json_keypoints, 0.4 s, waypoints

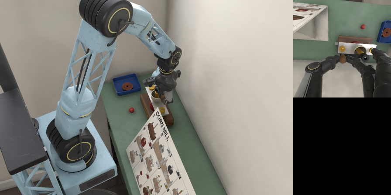R 521 126 206, -2 3 -100, 17 99 2, 15, tips 0 -19 175, 30 95 176, 0 19 177, -30 95 176. Camera -52 -772 1482, 30 56 -77, 88 -48 -1
{"arm": {"points": [522.6, 122.6, 325.8, 517.6, 108.7, 205.4, 523.6, 143.1, 206.2], "thumb": [0.0, -18.8, 175.3], "index": [30.3, 94.7, 176.1], "middle": [0.0, 19.4, 177.4], "ring": [-30.3, 94.8, 176.0]}}

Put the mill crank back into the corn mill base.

{"arm": {"points": [522.5, 122.0, 305.7, 518.7, 115.4, 185.5, 522.2, 135.4, 186.0], "thumb": [0.0, 6.2, 163.5], "index": [30.3, 94.6, 176.1], "middle": [0.0, -18.7, 157.3], "ring": [-30.3, 94.6, 176.1]}}
